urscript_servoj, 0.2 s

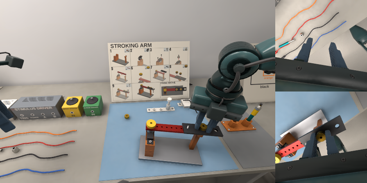R joints -28 133 32 131 -62 64 86, 331 -227 991, 0 0 -100, -48 -87 0, 21. L joints 106 72 -84 120 105 -105 -3, 362 307 1043, 1 -1 -100, -80 -60 0, 40. Torso joints 359. Base. Head -6 37. Camera 116 -9 1301, 79 -8 -60, -10 -100 0
servoj([-0.4828, 2.3227, 0.5633, 2.2917, -1.0823, 1.1189, 1.5025]) # right
rq_move(207) # right
servoj([1.8469, 1.2526, -1.4741, 2.0899, 1.8272, -1.8246, -0.0545]) # left
rq_move(162) # left
set_torso([0.359])
set_base([0.000, 0.000, 0.0000])
set_head([-0.0997, 0.6497])

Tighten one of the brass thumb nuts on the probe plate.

servoj([-0.4592, 2.3486, 0.5284, 2.2925, -1.0638, 1.0892, 1.9649]) # right
rq_move(255) # right
servoj([1.8461, 1.2514, -1.4745, 2.0907, 1.8267, -1.8239, -0.0529]) # left
set_base([0.000, 0.000, -0.0001])
set_head([-0.1008, 0.6497])
